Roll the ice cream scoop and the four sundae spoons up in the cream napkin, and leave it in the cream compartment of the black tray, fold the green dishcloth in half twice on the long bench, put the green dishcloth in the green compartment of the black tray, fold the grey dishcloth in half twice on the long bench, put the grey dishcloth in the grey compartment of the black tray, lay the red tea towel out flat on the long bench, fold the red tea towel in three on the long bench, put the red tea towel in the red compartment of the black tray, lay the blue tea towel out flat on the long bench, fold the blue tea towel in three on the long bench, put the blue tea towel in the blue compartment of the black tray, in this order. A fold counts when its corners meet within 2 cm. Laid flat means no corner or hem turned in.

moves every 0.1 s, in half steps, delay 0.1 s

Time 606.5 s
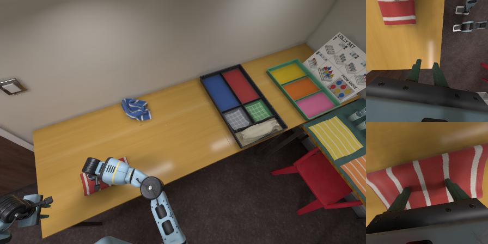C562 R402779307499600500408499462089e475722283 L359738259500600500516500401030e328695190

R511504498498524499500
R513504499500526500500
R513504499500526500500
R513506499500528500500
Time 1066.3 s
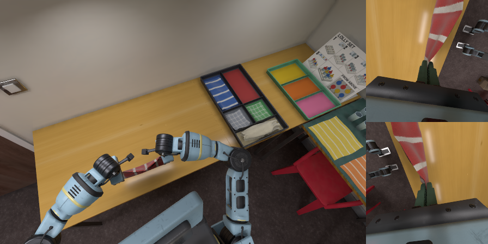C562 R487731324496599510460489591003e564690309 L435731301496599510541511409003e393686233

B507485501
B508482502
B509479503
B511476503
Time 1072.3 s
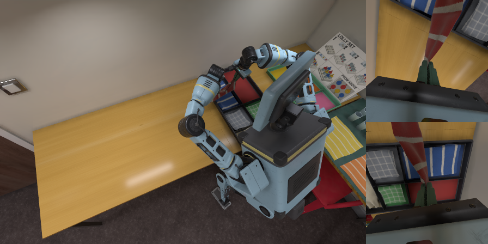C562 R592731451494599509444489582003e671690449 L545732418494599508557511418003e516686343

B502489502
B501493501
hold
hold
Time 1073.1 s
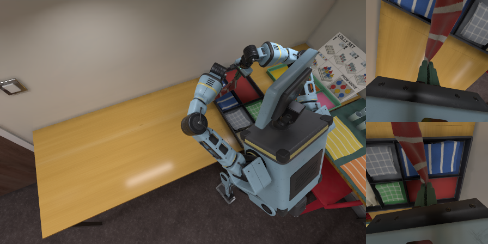C562 R594731453494599509443489582003e673690453 L548731420494599509557511419003e520686346

hold
hold
R505500508501496498500 L509500504501496498500
R510502519500492496500 L521502506500492496500
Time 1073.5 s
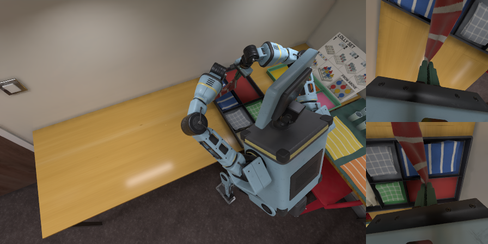C562 R595731453494599509443489581003e673690453 L548732420494599509557511419003e520686346

R514502529501486492500 L533504509501486492500
R517502534502482490500 L541504511502484490500
R516504536502482490500 L545504511502482490500
R518508537502482490500 L548504510502482490500
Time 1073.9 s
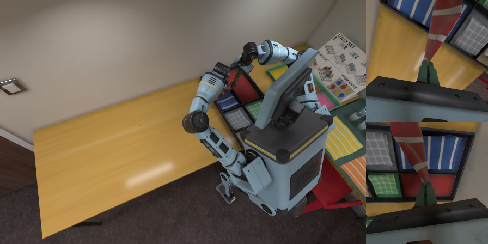C562 R598731459499600509434492575003e674691454 L555732423499600509566507425003e522686348

R520508538502482488500 L545504511502482488500
R520504538502482488500 L544504513502482488500
R517504539502482490500 L545504511500482489500
R517504539502482490500 L545504511500482489500
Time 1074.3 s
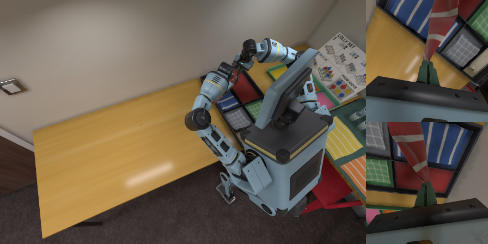C562 R602733468506599511424497565003e674693454 L565733425506599511576503435003e524686352

R517504539502482490500 L544502513502482490500e515494512
R515504538502482490500 L542502512502482488500e515492510
R514504536501480487500 L544504513501480487500e516498515
R510504534499480487500 L545506516498480489500
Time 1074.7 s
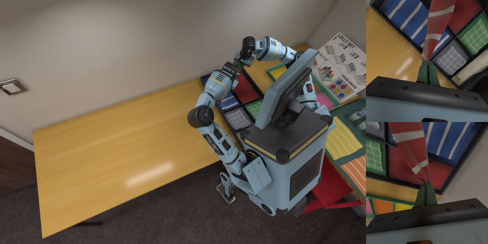C562 R605734476512599513416503554003e673694455 L575734428512598512584496446003e527685355

R507504533499480487500 L547506518498480489500
R504504534499478487500 L546506520499478487500
R500502532498478489500 L544506519499478487500
R499502530498478489500e472496494 L542506519497478486500
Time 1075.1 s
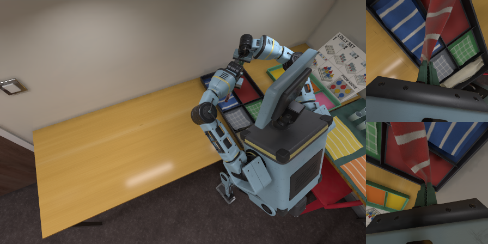C562 R606735483519597514409512539003e669695454 L585735432519597513591488461003e531686360

R499504530499478487500e470490488 L542506519497480486500
R499506530497480486500e470490488 L544504519499480487500
R499506530497480486500e469496490 L546504520499478487500
R501506530498478489500e473502492 L546504520497478486500
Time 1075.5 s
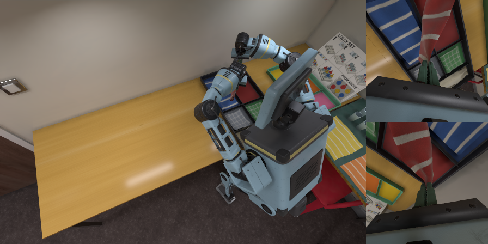C562 R606735490526595515406522525003e663694452 L595736436526595515594478475003e535687364

R501510530499478487500 L543510517496478488500
R499506530499478487500 L543504517498478489500
R501504524496480488500 L543502517497480486500
R505508521496480488500 L545508517497482486500
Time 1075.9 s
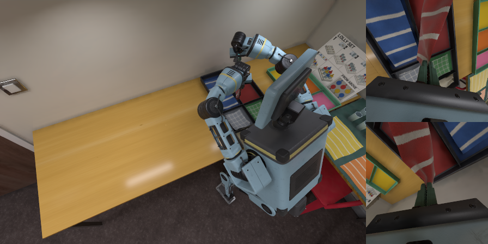C562 R606737496533593518406532508003e656695450 L604737440533593518595468492003e540688367

R502508516496482488500 L544510519494482487500
R501506513494482487500 L540508518494482489500
R502506511494482487500 L538508517494482487500
R504508512494484487500 L539508515494482487500
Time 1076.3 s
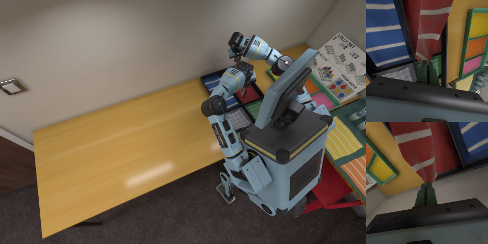C562 R607738500539590519409540494003e651698449 L613739444539590519591460506003e544690372

R504508512494484487500 L541510516494484487500
R505508510494482489500 L541508520494484489500
R505510510494482489500 L542508519494482489500
R505512510494484487500 L540506518494482487500
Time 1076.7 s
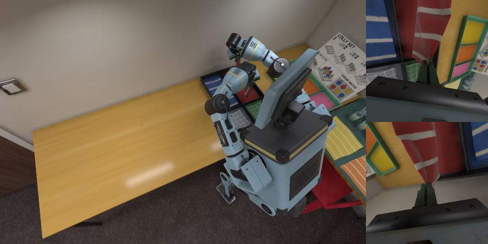C562 R608740502544587520414548480003e647700447 L622741448544587520586452519003e549693376

R503512508494482487500 L540508518494482487500
R503512508494482487500 L541514516494484487500
R507522509495488490500 L534524513495488490500e517510511
R507532509498494493500 L522532511499494491500
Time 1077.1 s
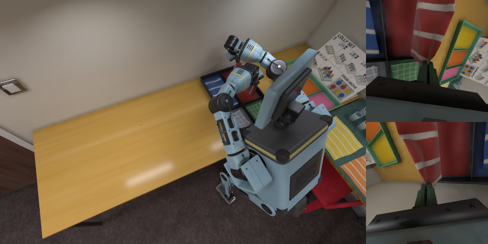C562 R609743504550584522422554468003e644703447 L631744451550584522578446532003e555695379

R504532506500498494500 L512528507502498494500
R503524503 L509524504501498496500
R502512501501498498500
hold
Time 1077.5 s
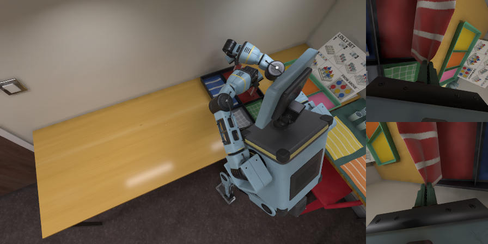C562 R610749505552582523425557467003e643706447 L634749453552582523575443533003e556698380

L500500500
hold
hold
hold
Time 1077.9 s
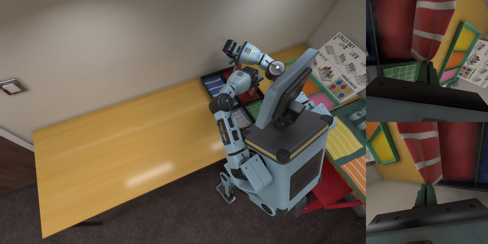C562 R610749505552582524425557466003e644706448 L634750453552582523575443533003e556698381

hold
hold
hold
hold
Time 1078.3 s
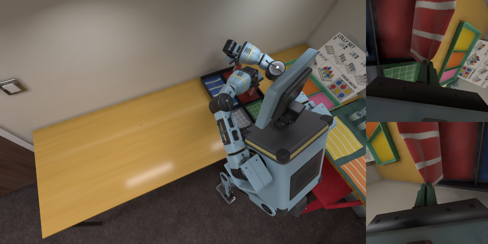C562 R610749505552582524425557466003e644706448 L634750453552582523575443533003e556698381

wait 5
R504502501501500498500 L504502501501500498500
R509504504501500496500 L509502504501500496500e498518506
R514504508503500493500 L514504508503500493500e497526507
R517504511504500491500 L516506508504500491500e497526507
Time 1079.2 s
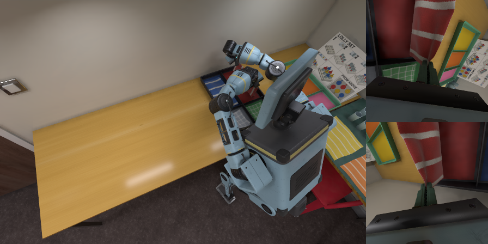C562 R611750506553581524426558467003e645706448 L635750453553581524574442533003e556700381

R518508509504500491500 L516510508504500491500
R517510507503500493500 L514510508503500493500
R511516504502500494500 L511516504502500494500
R509516505 L507516503501500496500
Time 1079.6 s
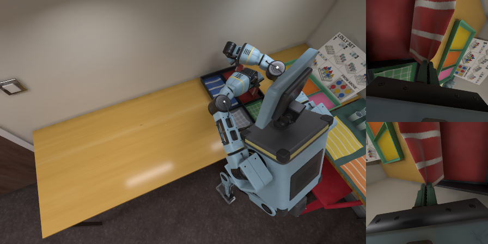C562 R614751507558577526430564468003e646707449 L638752455558577525570436532003e556705383

R505514504501500498500 L504516501
R504510501501500498500 L503510503501500498500
R502506501 L502506501
hold
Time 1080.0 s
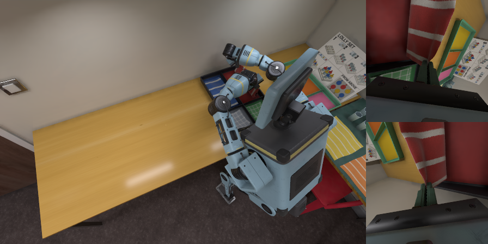C562 R616754508560576526431565469003e646708449 L639755456560576526569435531003e556707383

L500500500
hold
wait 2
Le497510501
Le495522502
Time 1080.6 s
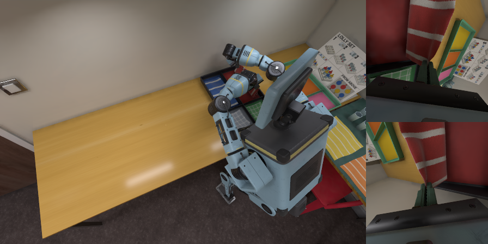C562 R616755508560576526431565469003e646709449 L639755456560576526569435531003e556707383

Le495526502
R503496499e501490498 L502494501
R504490500501500498500e501484498 L504490501e499506502
R506480500 L505484504503500499500
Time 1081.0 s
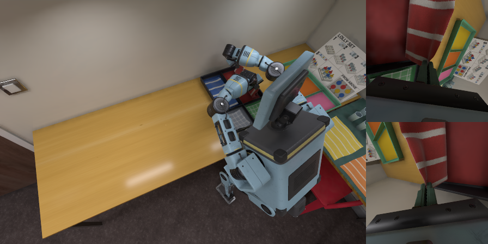C562 R616755508560576526431565469003e647709450 L640755456560576526569435531003e555711384

R510490502501500496500 L507490505501500496500
R512490507501500496500 L514488508501500496500
R516490508501500496500 L521492508501500496500
R519502505 L519502507e512518507
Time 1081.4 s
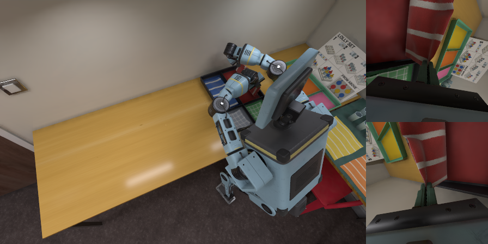C562 R618751509561574527432567470003e648707450 L641752457561574527568433530003e556711384

R516514504501500498500e514502508 L513512505501498498500e507526505
R507518503 L507514503
R499510502 L502510501
R497516497 L497516497
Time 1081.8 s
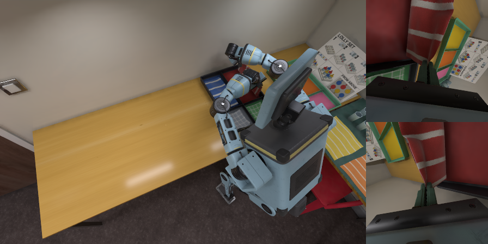C562 R621753510562573528433568470003e650706451 L645753458562573528567432530003e558715385

R490506498499500502500 L491510496499500502500
R483508493499500504500 L485508494499500504500
R480510490498500506500 L479508492499500504500
R478510489498500506500 L478508491498500506500
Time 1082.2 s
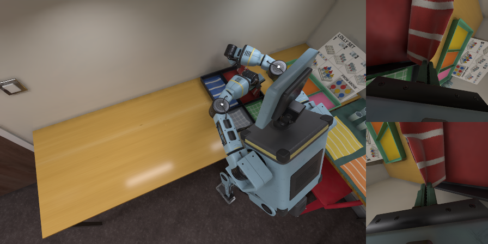C562 R619755509561574527432567470003e649708451 L643756457561574527568433530003e557716385

R476508489498500506500 L478510491498500506500
R476510489 L478510489496500505500
R476510491499500504500 L476512489496500505500
R476512491498500506500 L476512491498500506500
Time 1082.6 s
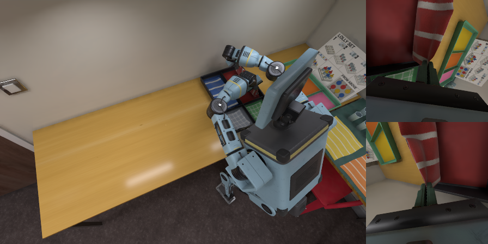C562 R614757507558577526430564469003e646710450 L638758455558577526570436532003e554715384

R478514489498498506500 L478514491498500506500
R483516489498498506500 L479514492
R482518491 L482516491499500504500
R481518493497500503500 L482516491498502506500
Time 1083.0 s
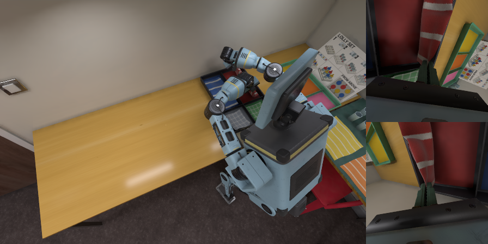C562 R609760505555580525427560467003e644711448 L633761453555580525572439533003e550715382

R478518491496500505500 L479518492
R479518492498500506500 L479518492497500503500
R481518493499500504500 L482518491499500504500
R483516493499500504500 L482518491498500506500
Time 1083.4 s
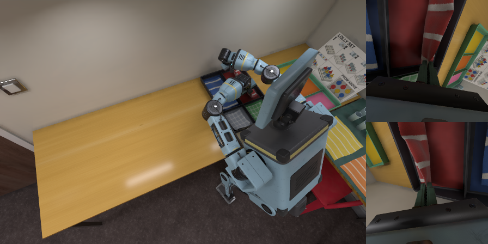C562 R605764503552582523425557466003e640714447 L629764451553582523575442533003e548716381

R483518493499500504500 L482520491
R487516495499500504500 L486518492499500504500
R490512494 L491514496
R495506496499500502500 L494506500499500502500
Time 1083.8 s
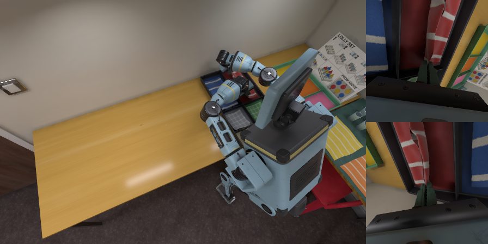C562 R602768501550583522424555466003e637717445 L625769449551583522576445534003e545716380

R498504499
hold
hold
R498504499 L498502499
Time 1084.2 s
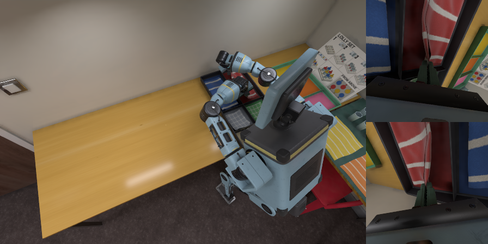C562 R601769501550584522423554466003e637717445 L624769449550584522577446534003e545717380

R496508499 L497508497
R494514498501500498500 L491512495501498498500
R493518495 L487516495
R493518497503498499500 L489518496501500498500
